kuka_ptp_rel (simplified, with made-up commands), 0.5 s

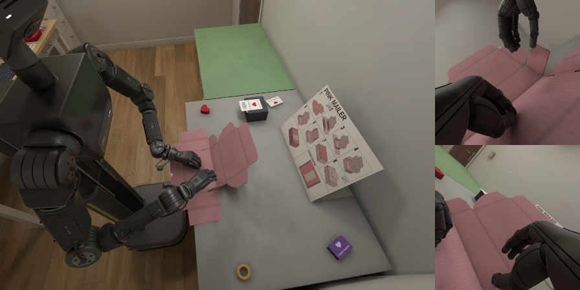R joints -14 24 -12 120 43 -40 -26, 428 -122 90, 36 26 -90, 70 56 44, 30, tips 12 18 105, 18 62 105, 4 61 106, -11 61 102, -24 63 92. L joints 18 28 -85 100 -60 -57 104, 385 -19 9, 54 -28 -79, -78 19 -60, 0, tips 13 -41 100, 17 -48 105, 3 -49 104, -11 -48 102, -23 -45 92. Torso joints 841. Base. Camera 443 -480 867, 6 56 -83, 99 -14 -3

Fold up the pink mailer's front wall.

R: PTP_REL {A1 11.47, A2 5.02, A3 -9.14, A4 -3.89, A5 8.60, A6 -13.28, A7 -6.94}
R: GRIP(42.8)
R: SET_thumb({thumb_x 0.4, thumb_y -6.7, thumb_z 0.0})
R: SET_index({index_x 0.0, index_y 6.6, index_z 0.1})
R: SET_middle({middle_x 0.0, middle_y 6.9, middle_z 0.1})
R: SET_ring({ring_x 0.0, ring_y 7.8, ring_z 0.1})
R: SET_little({little_x 0.5, little_y 7.3, little_z 0.1})
L: PTP_REL {A1 -0.01, A2 -0.02, A3 -0.01, A4 -0.07, A5 -0.05, A6 0.01, A7 0.06}
